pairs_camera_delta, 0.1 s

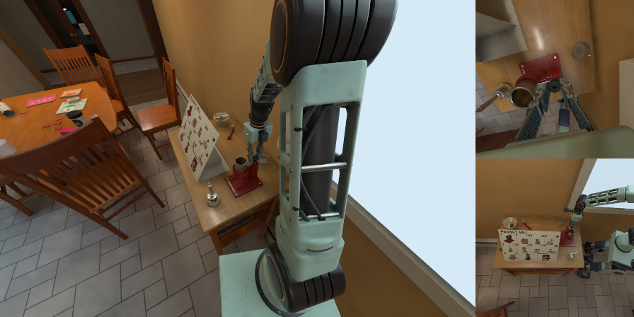R 75 -7 720, 0 67 74, 88 -35 32, 25. Base. Head -8 48. Camera 699, 0 -67 -74

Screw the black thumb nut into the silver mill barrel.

position x=+0 y=+3 z=+3 rotation rx=+0.1 ry=+0.0 rz=+0.0 grip=-10
